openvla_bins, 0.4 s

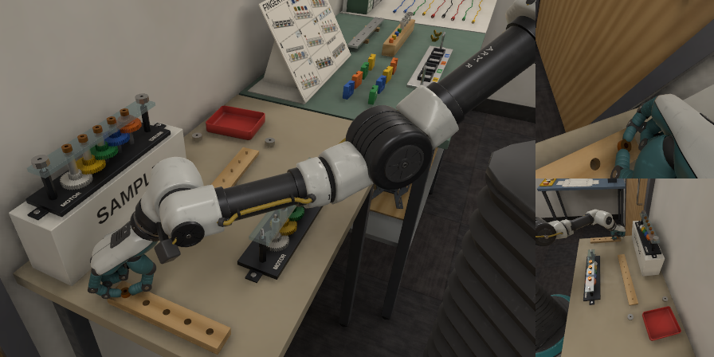R -233 191 745, -1 81 59, -98 11 -17, 4, tips 18 33 106, 19 59 107, 6 45 62, -10 42 56, -22 42 51. Base. Camera 608, 0 -81 -59

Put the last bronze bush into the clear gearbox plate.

128 123 124 128 128 128 0 128 128 128 128 128 128 128 128 128 128 128 128 128 128 128 128 128 128
